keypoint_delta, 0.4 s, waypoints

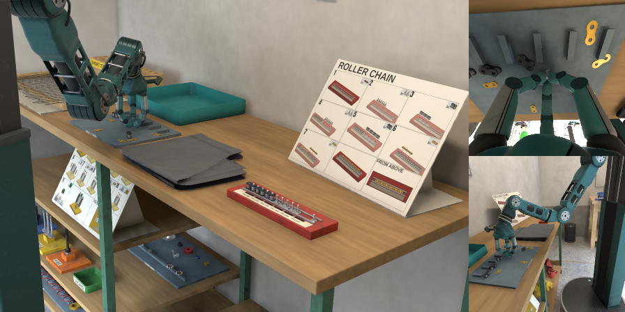R -293 522 1775, 0 100 0, 10 0 -100, 4, tips 0 -10 153, 9 5 152, -8 5 153. Base. Camera 551, 1 33 94, 100 -3 0

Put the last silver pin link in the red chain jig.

R506473492500499496498499505t500504499i499499499m503498498 B500500500
